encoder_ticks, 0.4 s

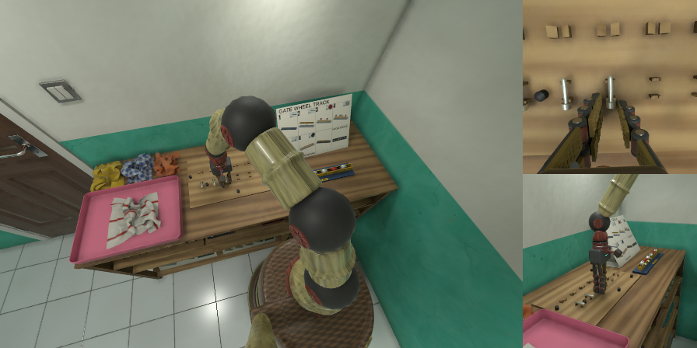R joints -23 27 37 83 0 32 22, 570 229 36, 0 0 -100, 1 -100 0, 23. Torso joints 255. Base. Camera 45 178 931, 50 -13 -85, -25 -97 0
1788,2360,2470,2992,2050,2413,2303,23,255,0,0,2048

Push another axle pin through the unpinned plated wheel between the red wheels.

1790,2359,2471,2993,2050,2411,2301,23,255,0,0,2048
